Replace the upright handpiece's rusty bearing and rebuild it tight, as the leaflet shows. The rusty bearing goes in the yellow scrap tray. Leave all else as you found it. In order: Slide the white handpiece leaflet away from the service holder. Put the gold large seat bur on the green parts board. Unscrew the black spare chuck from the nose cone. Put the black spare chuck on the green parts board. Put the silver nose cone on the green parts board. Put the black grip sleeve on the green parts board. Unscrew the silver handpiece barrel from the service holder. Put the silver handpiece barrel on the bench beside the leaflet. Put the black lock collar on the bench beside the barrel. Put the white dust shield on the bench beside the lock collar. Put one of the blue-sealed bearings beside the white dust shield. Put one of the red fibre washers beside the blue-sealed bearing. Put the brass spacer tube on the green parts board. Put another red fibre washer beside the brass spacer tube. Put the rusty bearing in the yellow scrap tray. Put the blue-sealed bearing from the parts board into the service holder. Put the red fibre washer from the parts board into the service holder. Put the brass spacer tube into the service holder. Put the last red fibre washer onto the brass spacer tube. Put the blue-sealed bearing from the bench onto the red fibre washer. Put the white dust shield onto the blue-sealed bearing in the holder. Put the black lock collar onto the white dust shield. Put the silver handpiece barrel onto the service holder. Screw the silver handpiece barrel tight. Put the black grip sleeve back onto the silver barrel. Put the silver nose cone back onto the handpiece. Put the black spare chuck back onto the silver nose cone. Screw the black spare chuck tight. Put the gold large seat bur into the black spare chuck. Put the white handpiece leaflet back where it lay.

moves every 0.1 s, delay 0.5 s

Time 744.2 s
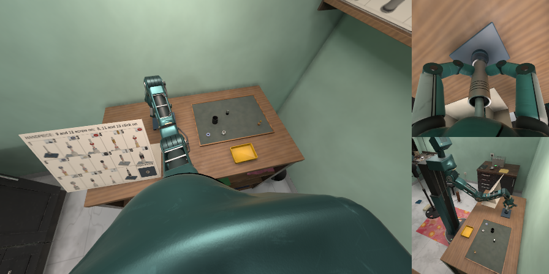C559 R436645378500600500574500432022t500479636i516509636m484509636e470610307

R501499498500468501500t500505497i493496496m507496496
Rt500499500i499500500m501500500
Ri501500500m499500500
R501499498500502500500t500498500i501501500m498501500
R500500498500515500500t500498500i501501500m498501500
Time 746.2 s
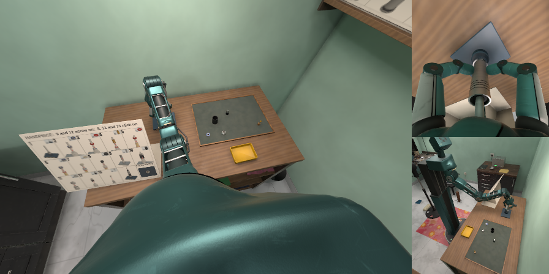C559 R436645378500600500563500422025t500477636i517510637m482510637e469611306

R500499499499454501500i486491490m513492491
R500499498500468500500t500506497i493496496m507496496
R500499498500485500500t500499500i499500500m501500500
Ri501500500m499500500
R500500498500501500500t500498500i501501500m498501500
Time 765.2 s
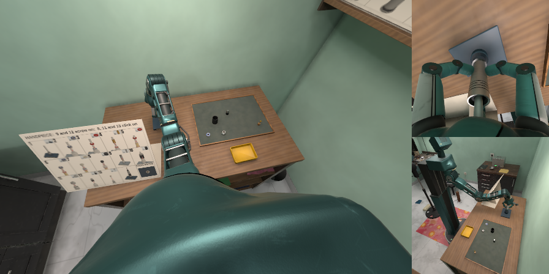C559 R436644378501600500587499451023t500479636i516509635m483510635e472606310

R501499497t500499500i501500500m499500500
R501500497500501500500t500498500i501501500m498501500
R501500498499510500500t500498499i501501499
R501500498500527500500t500497500i502501500m498501500
R501499498500542500500t500498500i502501500m498501500
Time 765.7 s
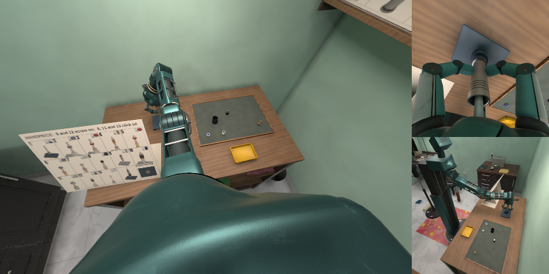C559 R436644378500600500596500529023t500479636i516509636m484510636e472590319

R500500498500551500500
R500499499500555500500i502501500m498501500
R499500498501556500500t500501500
R499500498501553500500t500504501i498499501m502499501
R499500499501535500500t500506501i496498501m504498501
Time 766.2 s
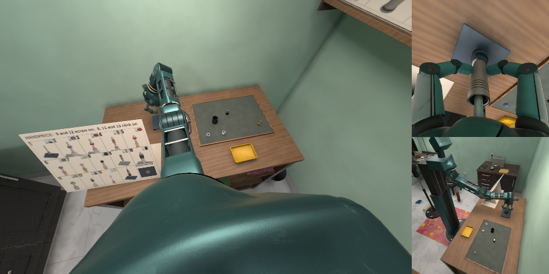C559 R436644378500600500600500507029t500475636i519511636m481511636e472599315

R500499499500516500500t500505500i496498500
Rt500499500i495497500m502499500
Rt500500499i499500499
Rt500505496i494496495m507496495
Rt500511494i488493491m513492491
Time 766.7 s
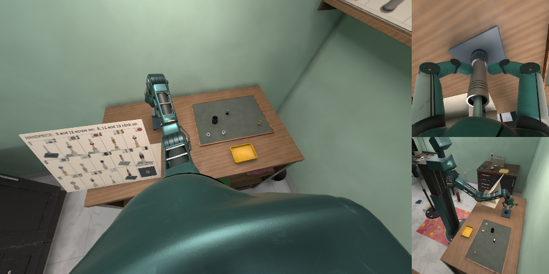C559 R436644378500600500565500424029t500477637i520511637m480511636e469611306

Rt500514492i484491488m517490487
hold
R501499499500488500500
R501499498500466500500
R501499498500448500500
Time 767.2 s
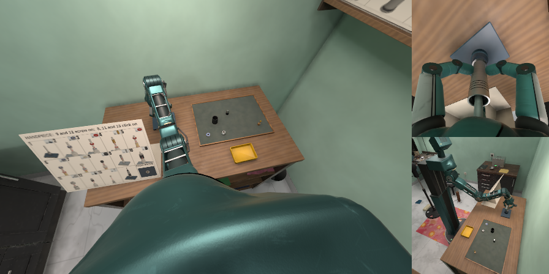C559 R436644378500600500560500420023t500478636i516509636m483510636e469611306

R501500498500441500500
R501500498500444501500
R501499498500450501500
R501500498500455500500
R501499497500469500500
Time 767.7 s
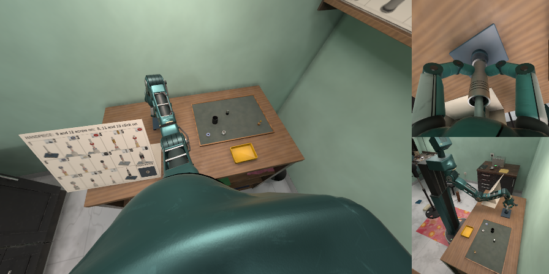C559 R436644378500600500581500441022t500479636i516509636m483510636e471608309

hold
R502500497499497500500
hold
hold
Rt500510494i487492491m514491490
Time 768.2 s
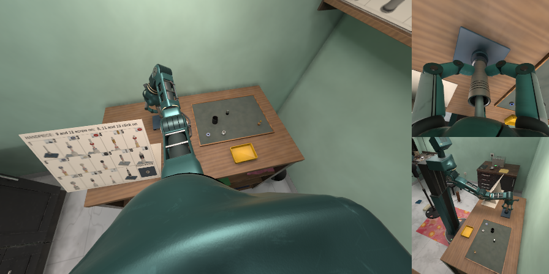C559 R436644378500600501597499525022t500480636i516509636m483510636e471591319

R502500497500501500500t500504498i494496497m506496497
Rt500499500i500500501m500500501
R501500497500505500500i501501500m499501500
R501500498500520500500t500498500m498501500
R501500498500536500500t500498499i502501499m498501499
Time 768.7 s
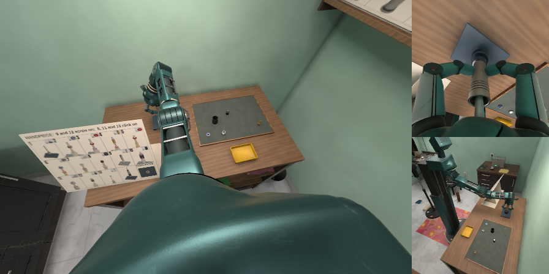C559 R436644378500600500595500531022t500480636i516509636m483510636e471589319

R501500498500548500500t500497499i503501499m497502499
R500500498500554500500t500497500m498501500
R500500498500556500500
R499500498501556500500t500502501i501500501
R499499499501543501500t500507500i497498501m504498500
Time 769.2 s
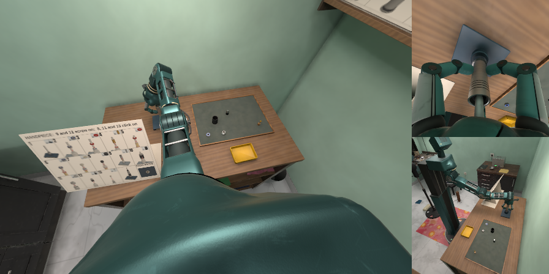C559 R436644378500600500600500505027t500476636i518510636m481511636e472597316

R499499499501522500500
Rt500505500i496498500m504498500
R501501498500501500500t500498500i496497500m499500500
R502500498500486500500t500501498i497498498m504498498
R501500498500464500500t500507496i491495494m510494494
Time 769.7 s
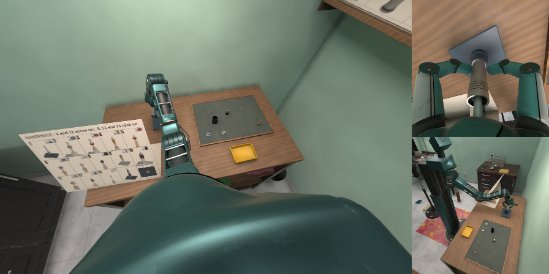C559 R436644378500600500565500424029t500477637i520511636m480512636e470610306

R500499499500447500500t500510495i491494493m512493493
R500498499500442500500t500510494i490494492m511493492
R500498499500445500500t500511493i488493491m512493491
R500497499500450501500t500512493i487492490m513492490
R501497498500456501500m513492490
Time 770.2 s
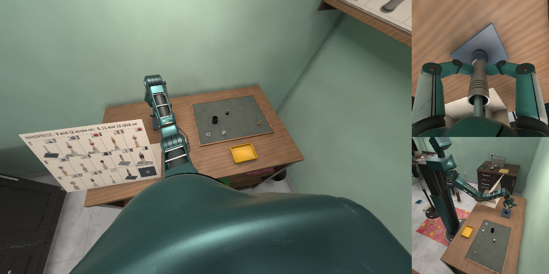C559 R436644378500600500576500435023t500478636i516509636m483510636e471610307

R501497498500472501500i487492490m513492490
R501497497500489500500i487492490m513492490
R501497497
hold
Rt500509495i490493493m510493493
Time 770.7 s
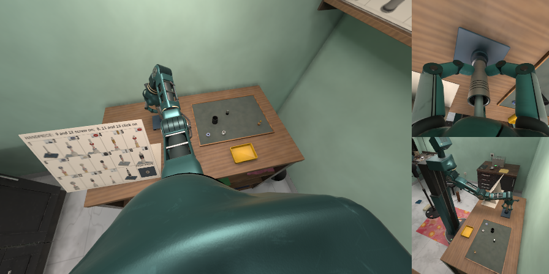C559 R436644378500600500598500522022t500479636i516509636m483510636e472593318

R501498497t500503498i496498498m504498498
Rt500499500i501500500m499500500
R501500497500502500500t500499500m499501500
R501501498500505500500t500498500i501501500m498501500
R501501499501520500500t500498499i501501499m498501499
R501501499501537499500t500496500i502501499m497502500
R501500498500549500500
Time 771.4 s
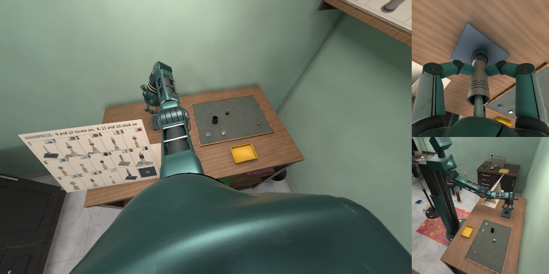C559 R436644378500600500595500531023t500479636i516509636m483510636e472589319

R500499498500554500500t500499500i503502500
R500500498500556500500t500501500
R499500498501556500500t500503500i500500501
R499500499501543500500t500506500i496498500m504498500
R499500499501522500500i496498500
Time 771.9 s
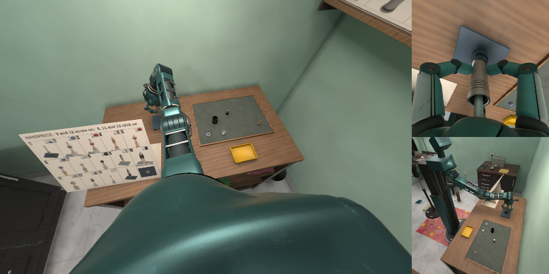C559 R436644378500600500600500496030t500474636i519511636m480511636e472601313

R500500499500507500500t500502500i496498500m504498500
Rt500498500i496498500m500500501
R501500498500486499500t500501498i497498498m503498498
R501499498500463499500t500507496i492495494m509495494
R501499499500447500500t500509495i491495493m511493492
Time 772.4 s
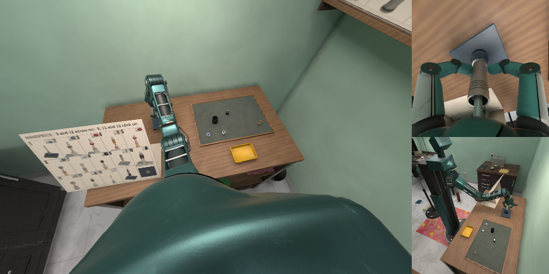C559 R436644378499600500562500422027t500478637i519511636m481511636e469611306

R500498499500442501500t500509495i491494493
R500497499500445501500t500510495i490494493m511493492
R501497499500450501500t500511494i488493492m513492491
R501498499500456500500i488492491
R500498498500472500500m513492490
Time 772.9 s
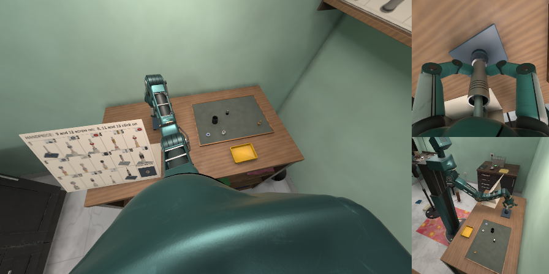C559 R436644378501600500582499443023t500479636i516509635m483510636e471607309

Rt500512493i486492490m514492490
hold
hold
R501498498
R501496498
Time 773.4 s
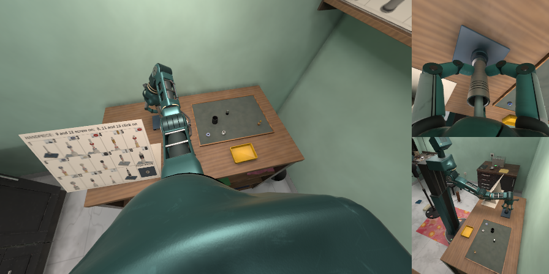C559 R436644378500600500596500527022t500479636i516509635m484509635e471590319

hold
hold
Rt500511493i487493491m513493491
Rt500509495i490494493m511494493
hold
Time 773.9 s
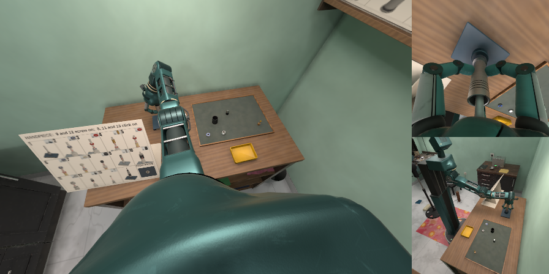C559 R436643378500600500595500531022t500479636i516509636m484509636e471589319

hold
hold
R500500497
hold
hold
R501497498t500511493i487493491m513493491
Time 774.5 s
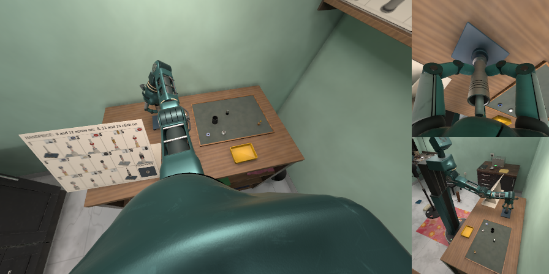C559 R436643378500600500595500531022t500479637i516509636m484509636e471589319

R502494498499500501500t500512493i486492490m514492490
R502487498t500512492i485492489m515491489
R501481498t500509495i489494493m511494493
R501477498t500510494i488493492m512493492
R501475498500501500500t500509495i490494493m510494494
R501476498
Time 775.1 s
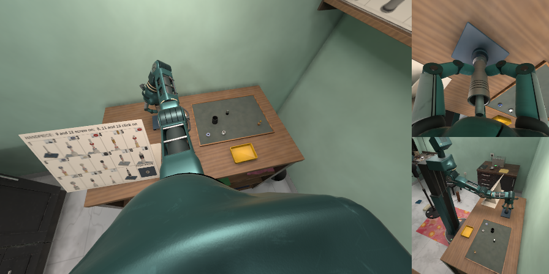C559 R436642378500600499595500531022t500479636i516509636m484509636e472589319

R501476498500501500500m510494493
R501476498
R501475498500501500500
R500476498
R500476498500501500500
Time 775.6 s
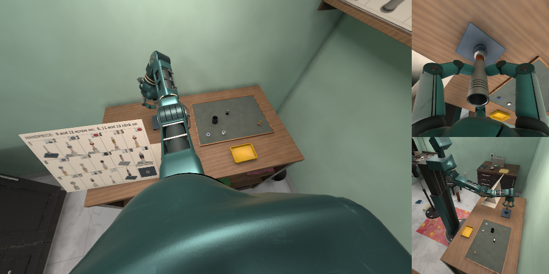C559 R436631378500600499595501530022t500479637i516509636m484509636e471586321

R500477498
R502478498500501500500
R506482499500503500500
R513489499500506501500
R521500499500510502500
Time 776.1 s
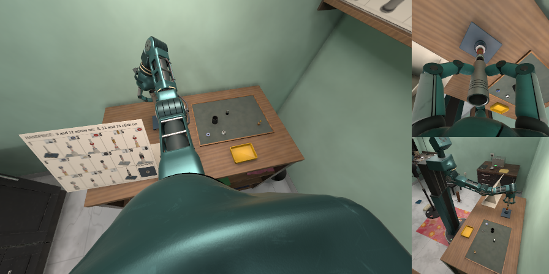C559 R436619378500600499596501529022t500479637i516509636m484509636e471581322

R528509499500513503500
R535515498500516503500
R539517496500518504500
R540518491499519504500
R539518486499519504500
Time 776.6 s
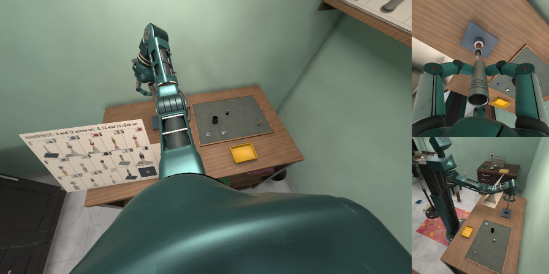C559 R441612378498600499598502520022t500479637i516509636m484509636e474582323

R536518480499519503500
R533518475499520503500t500510493i489494492m511494492
R530518470498520503500
R527519466498519503500t500511493i488493491m513493491
R521518461498519502500t500512492i486492490m514492490
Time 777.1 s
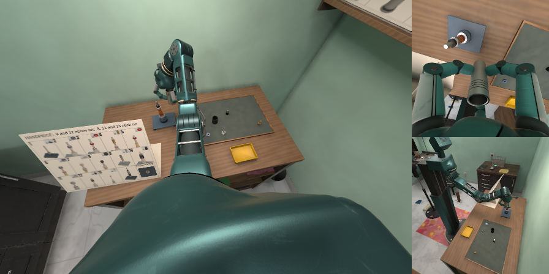C559 R459620375491600500599509489022t500479637i516509636m484509636e487600317

R516518458498519501500i486492489m515491489
R509518454498520500500
R502518452497519498500
R493519451497518496500
R487519453497517493500
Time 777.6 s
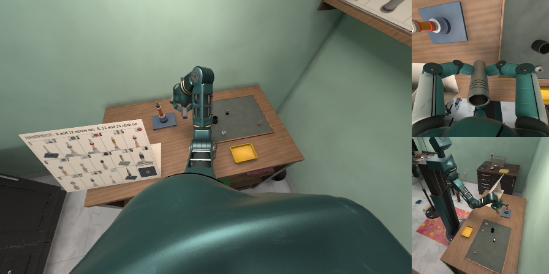C559 R474630359486599502589513456022t500479637i516509636m484509636e496620302

R483519460497513492500
R483520470497509492500
R489526483498505494500
R496532493
R499530498t500509494i490494493m511494493
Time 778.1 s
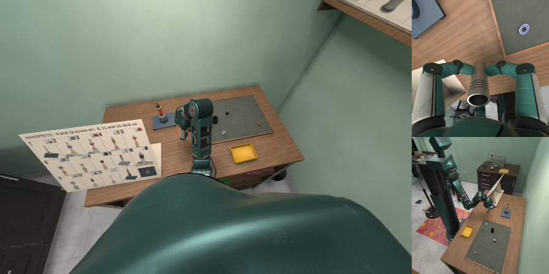C559 R473640336491600503569508428022t500479637i516509636m484509636e492635280

R500523499t500510493i488493492m512493492
R500512499500499500500t500512493i487493491m513492491
Rt500509494i490494493m510494493
hold
hold
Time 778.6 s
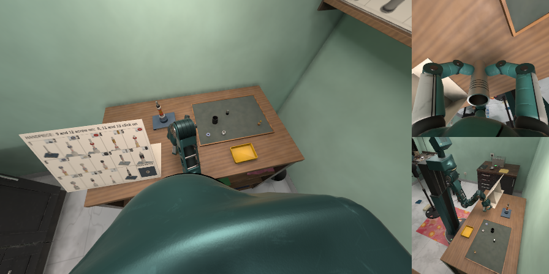C559 R469653328500600500563500422022t500479637i516509636m484509636e489641266

R501500499
hold
R500500500
hold
R500500500
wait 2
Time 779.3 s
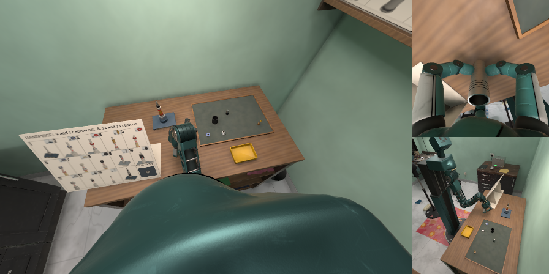C559 R469656328500600500564500423022t500479637i516509636m484509636e490641264

R501504499
R501508499
R501509498
R500507499t500507496i492495495m508495495
Rt500502499i497498499m503498499
R500501499t500499500i501500500m499500500
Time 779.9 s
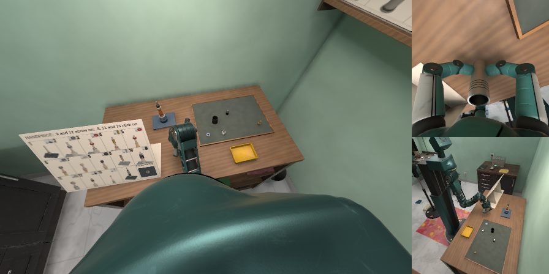C559 R469657328500600500564500423022t500479637i516509636m484509636e490641264

Rt500499500
Rt500499499i502501499m498501499
Rt500498499
Rt500495500i506503500m494503500
Rt500494500i507504501m493504501
